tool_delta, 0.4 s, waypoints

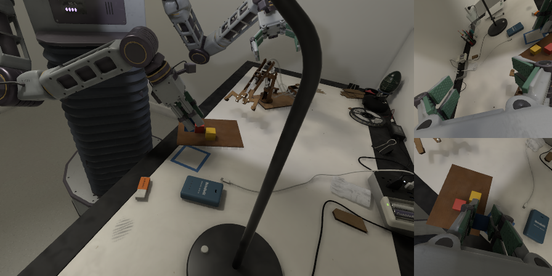R -7 353 532, 57 82 3, 4 1 -100, 29. L 236 192 698, 11 52 -85, -92 37 11, 112. Camera 1184, 6 62 78, 100 -9 0

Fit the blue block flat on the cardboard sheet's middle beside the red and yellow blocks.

R540438530500500499487 L499500500500500500500
